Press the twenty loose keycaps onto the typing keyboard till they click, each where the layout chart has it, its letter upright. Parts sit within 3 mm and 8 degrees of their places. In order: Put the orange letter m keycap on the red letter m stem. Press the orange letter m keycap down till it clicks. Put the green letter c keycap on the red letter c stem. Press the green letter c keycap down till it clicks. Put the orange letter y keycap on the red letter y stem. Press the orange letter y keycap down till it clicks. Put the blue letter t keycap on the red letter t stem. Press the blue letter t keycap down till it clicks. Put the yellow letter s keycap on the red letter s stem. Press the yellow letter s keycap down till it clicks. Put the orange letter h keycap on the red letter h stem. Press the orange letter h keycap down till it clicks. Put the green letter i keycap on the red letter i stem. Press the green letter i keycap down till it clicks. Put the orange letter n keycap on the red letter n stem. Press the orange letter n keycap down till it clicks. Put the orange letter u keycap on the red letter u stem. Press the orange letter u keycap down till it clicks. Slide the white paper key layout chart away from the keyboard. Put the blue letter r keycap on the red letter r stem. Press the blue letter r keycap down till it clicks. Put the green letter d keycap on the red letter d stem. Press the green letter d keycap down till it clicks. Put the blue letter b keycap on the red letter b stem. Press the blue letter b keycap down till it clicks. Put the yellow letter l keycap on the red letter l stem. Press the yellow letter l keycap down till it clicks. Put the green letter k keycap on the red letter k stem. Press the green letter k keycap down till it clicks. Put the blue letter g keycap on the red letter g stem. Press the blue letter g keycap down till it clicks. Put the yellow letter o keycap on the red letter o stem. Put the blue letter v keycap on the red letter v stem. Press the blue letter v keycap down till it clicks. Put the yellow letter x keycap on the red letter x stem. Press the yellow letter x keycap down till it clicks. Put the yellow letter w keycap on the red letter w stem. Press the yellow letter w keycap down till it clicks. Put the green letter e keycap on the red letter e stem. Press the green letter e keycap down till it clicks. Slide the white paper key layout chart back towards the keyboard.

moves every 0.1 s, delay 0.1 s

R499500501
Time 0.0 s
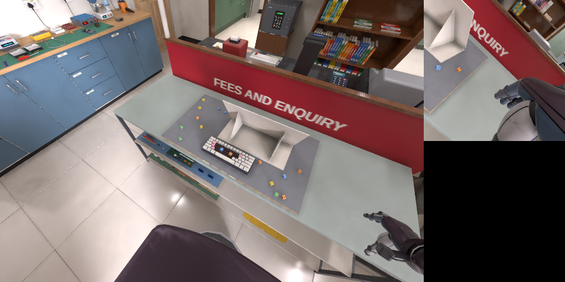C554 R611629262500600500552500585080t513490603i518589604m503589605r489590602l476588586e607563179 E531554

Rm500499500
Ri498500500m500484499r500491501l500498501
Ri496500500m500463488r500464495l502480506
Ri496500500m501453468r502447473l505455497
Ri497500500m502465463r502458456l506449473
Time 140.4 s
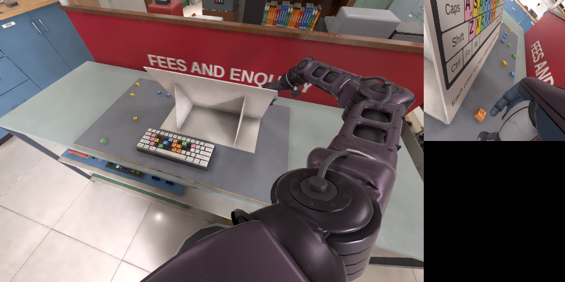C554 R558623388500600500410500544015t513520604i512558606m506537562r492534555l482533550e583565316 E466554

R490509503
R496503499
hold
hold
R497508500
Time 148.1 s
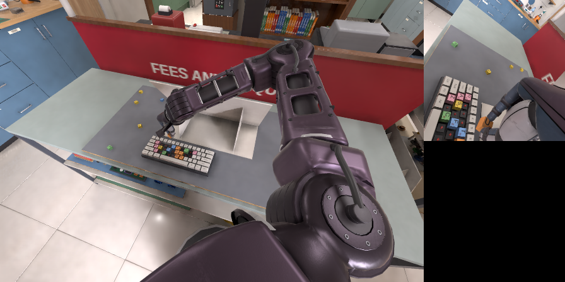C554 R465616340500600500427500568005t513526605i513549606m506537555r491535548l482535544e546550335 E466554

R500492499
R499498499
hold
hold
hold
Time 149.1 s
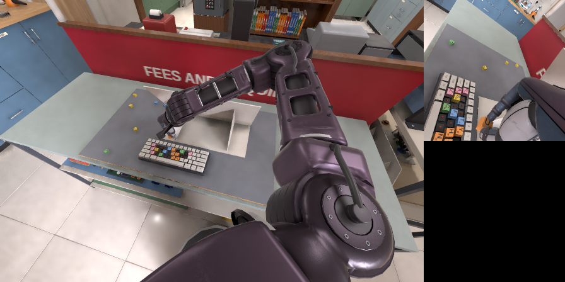C554 R465617339501600499427501568005t513526605i513549606m506537555r491535548l482535544e546551333 E466554

B450523438
B452521440
R498501501500500500500 B458518449
B469513463
B484507480
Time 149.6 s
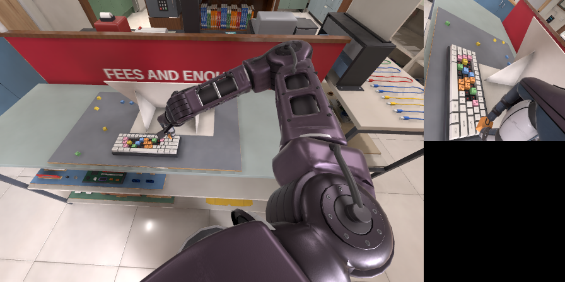C554 R464617341500600500427500568005t513526605i513549606m506537555r491535548l482535544e545552337 E466554

hold
hold
hold
hold
hold
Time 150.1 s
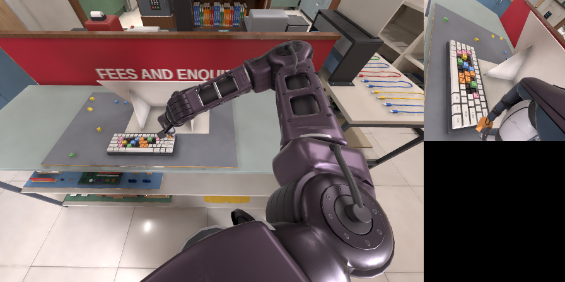C554 R465617340500600500427500568005t513526605i513549606m506537555r491535548l482535544e546552335 E466554

hold
hold
R499498500
R495491502500499501500
R489486506501497502500
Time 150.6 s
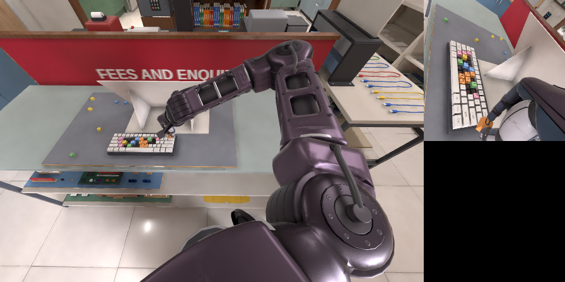C554 R464616341500600500427500568005t513526605i513549606m506537555r491535548l482535544e545551335 E466554

R476496515502494504500
R462513523502493507500
R454526524501501509500
R452533520501511509500e457531500
R454532515502521505500
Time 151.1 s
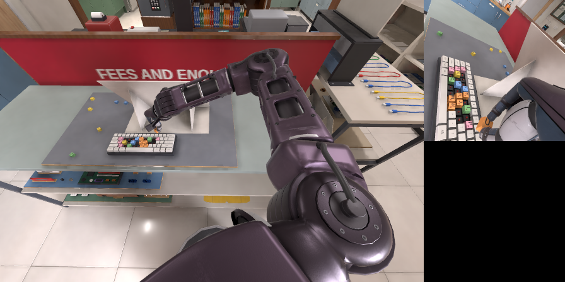C554 R444623351488599502428490568005t513526605i513549606m506537555r491535548l482535544e530559336 E466554

R458528512503528501500
R468522509501531497500
R478518506499531495500
R485515504497530495500
R490513503497527496500e461510478
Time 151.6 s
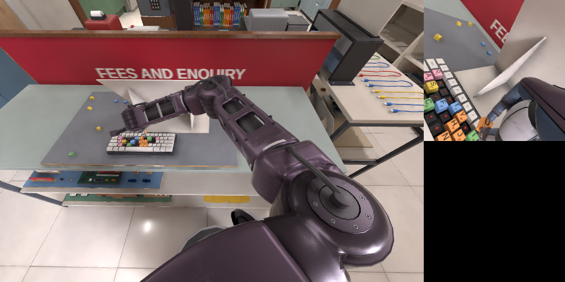C554 R429634357496600505472494596005t513526605i513549606m506537555r491535548l482535544e503570328 E466554

R493513503497523497500
R495513501497519498500
R498512500498513499500
R499509500499507499500
R500505499
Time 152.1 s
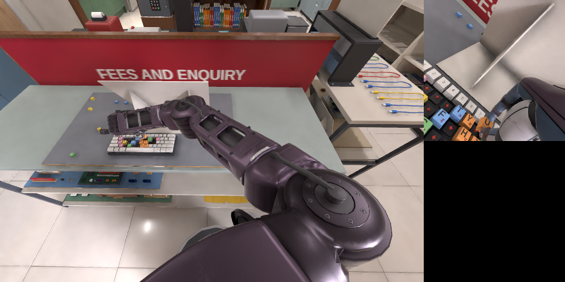C554 R427642358500600500501500600005t513526605i513549606m506537555r491535548l482535544e490576319 E466554

hold
hold
R501503500500501500500
R501507500500502500500
R500506499
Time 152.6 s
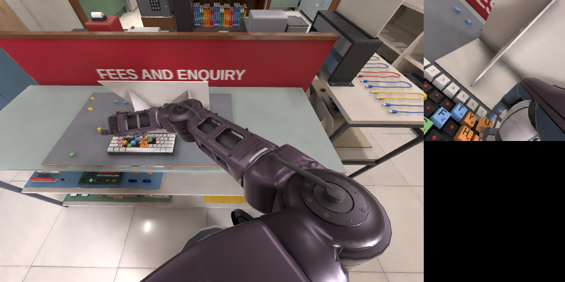C554 R427644358500600500503500600005t513526605i513549606m506537555r491535548l482535544e489578318 E466554

hold
hold
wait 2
R500499499t500507498i501494498
R500498499t500502499i500498499
R500497499t500499500i500501500
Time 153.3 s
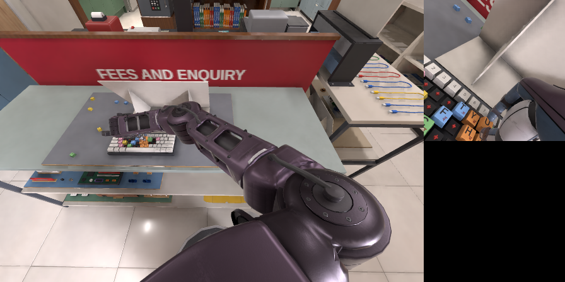C554 R427644358500600500504500600005t512526604i513549606m506537555r491535548l482535544e489578317 E466554

R500497499t500497500i499503500
R500496496498500501500t500495500i499505500
R499495492495500501500t500493500i499509499m500499503r500499503l500500501
R499494489491500500500t500498500i500506500m500498504l501498503
R499494488489500500500m499500506
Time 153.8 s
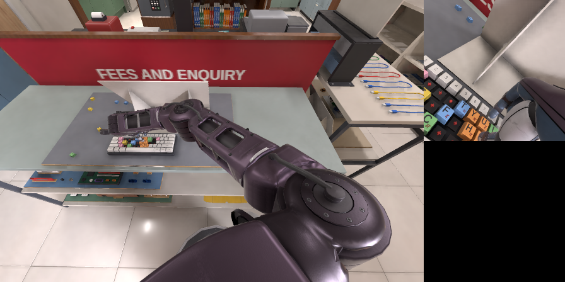C554 R427642355500600492504508600015t512519604i512558605m506536557r491534550l482534545e490577319 E466554

R499496492493500500500r500500502l500499502
Rm500501503l500500501
Rm500500502r500500502l500500501
Rl500500501
Rr500500502l500500501
Rl500500501
R501500499r500500502l501500501
Rl501500501
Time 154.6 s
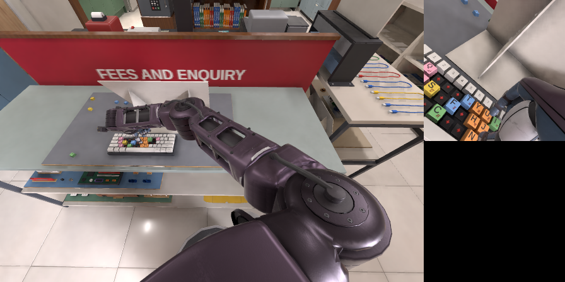C554 R427642354500599486504514599014t512521604i513559606m505536562r491534554l482533549e490576319 E466554

R501500499l501500501
Rl500500501
hold
hold
R500506498
R500511498
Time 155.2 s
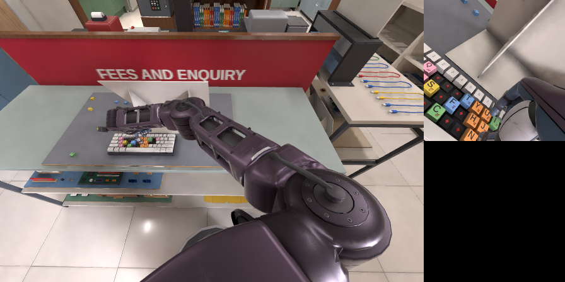C554 R427643353500599486504514599014t512521604i513559606m505536562r491534555l482533550e490577319 E466554

R500508498
R500503498
hold
hold
R501497499500499500500t500493500i499508499
R503492500500497501500i499510499
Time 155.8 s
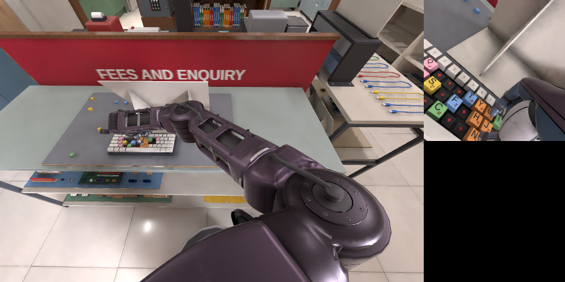C554 R427644353499599487503513599014t512520604i513558606m505536562r491534555l482533550e490578319 E466554

R508487502501493503500t500494500i500507500
R513484503501489505500i500502500e531487523
R519485505502485506500i500499500
R523487506502482508500
R529488508502479511500i500499500
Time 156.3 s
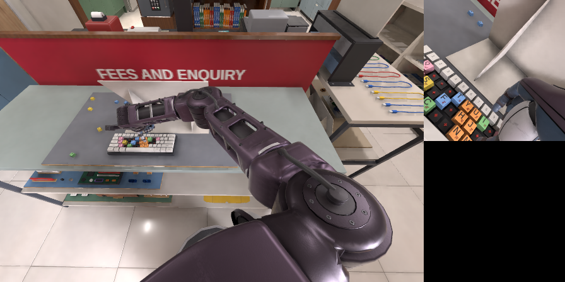C554 R433638356494599489483510598025t512514604i512566605m505536562r491534555l482533550e508572330 E466554

R534489510502477513500
R540489510502477515500
R544488510502479516500
R548486509503486518500e572496496
R550484508503495520500e569498489
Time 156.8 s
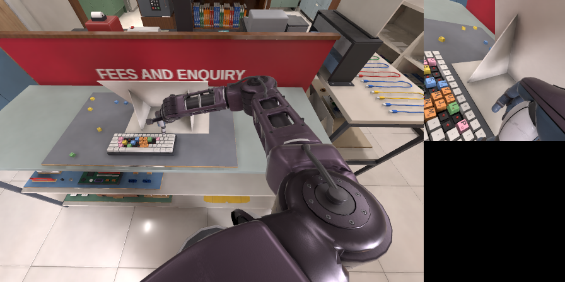C554 R453631361473595488446495584025t512513604i512565605m505536562r491534555l482533550e545571333 E466554

R552483507504503520500
R553482507505509518500
R554482510506511516500
R554483514506511514500
R551484518506510512500
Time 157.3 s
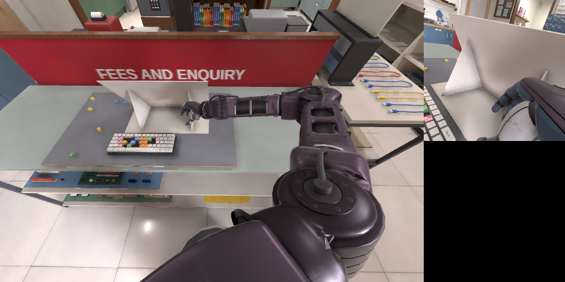C554 R480621366443582501460471587025t512513604i512565605m505536562r491534555l482533550e577573320 E466554

R547485522505510510500
R541486526505511507500
R535487529506512506500
R529489536507516505500
R524492542508519505500e496513499
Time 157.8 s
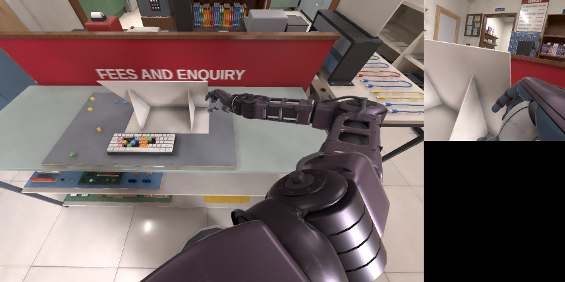C554 R503613381434571522483457589025t512513604i512565605m505536562r491534555l482533550e587573312 E466554

R510499535506515503500
R498505522503508502500
R495505510
R497502502501502500500
R499500499
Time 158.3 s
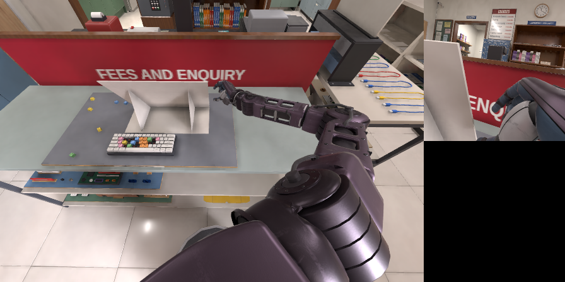C554 R507614394436566539501451587025t512513604i512565605m505536562r491534555l482533550e582580313 E466554

hold
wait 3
R498499499
hold
hold
hold
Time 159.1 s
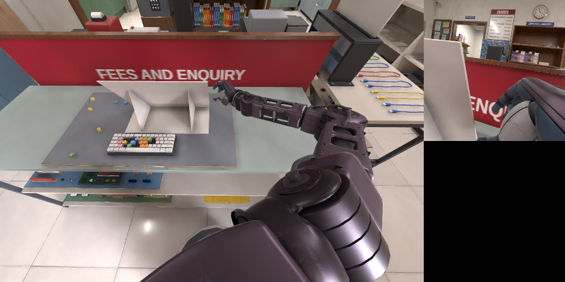C554 R506614394436566539502450587025t512513604i512565605m505536562r491534555l482533550e582580313 E466554

R492501501
R484502502
R482502503
R484503502
R486502502
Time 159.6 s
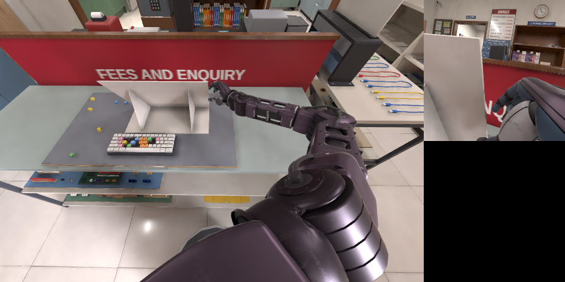C554 R500615395436566539502450587025t512513604i512565605m505536562r491534555l482533550e577583316 E466554

R489501501500499500500
R493500500
hold
hold
hold
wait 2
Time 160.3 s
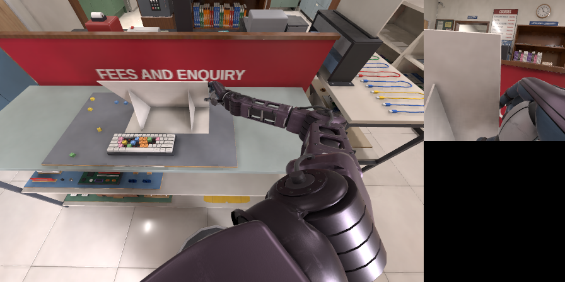C554 R497616396436566539501450587025t512513604i512565605m505536562r491534555l482533550e575584317 E466554

R500499499
hold
R500499499
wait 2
Rt500505500i500495500
hold
Rt500505500i500495500
Rt500504500i500496500
Rt500504500i500496500
